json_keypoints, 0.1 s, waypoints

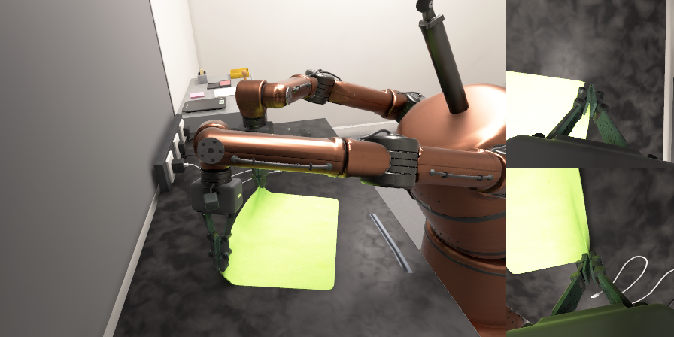R 791 45 55, 0 -1 -100, 95 -32 1, 2. L 902 369 57, 8 24 -97, 95 -32 0, 2. Camera 813 932 580, 0 -88 -48, -99 6 -10
{"right": {"points": [790.3, 45.4, 175.1, 780.1, 48.3, 55.0, 801.4, 41.1, 55.1]}, "left": {"points": [891.8, 340.4, 172.9, 912.2, 365.4, 56.8, 891.1, 372.7, 56.8]}}

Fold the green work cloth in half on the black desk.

{"right": {"points": [790.8, 45.8, 176.5, 780.7, 48.0, 56.5, 800.0, 41.5, 56.5]}, "left": {"points": [891.5, 340.6, 173.7, 910.2, 365.9, 57.4, 891.3, 372.3, 57.5]}}
